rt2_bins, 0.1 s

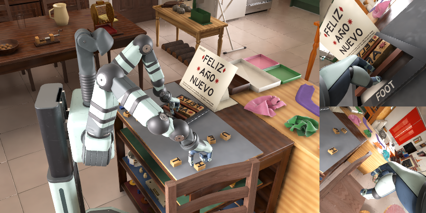R 435 -302 277, 0 0 -100, 97 26 0, 30, tips 12 10 105, 13 68 105, 6 36 62, -8 34 55. L 460 362 31, 4 -4 -100, -79 -62 -1, 5, tips 13 -26 105, 14 -50 106, 5 -38 53, -9 -36 47. Base. Camera 179 -1176 1108, 11 83 -55, 99 -12 0

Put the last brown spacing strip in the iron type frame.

0 128 128 128 128 128 128 159 128 128 128 128 128 128 128 128 128 128 128 128 128 128 128 128 128 128 237 128 128 128 128 127 128 128 128 128 128 128 128 128 128 128
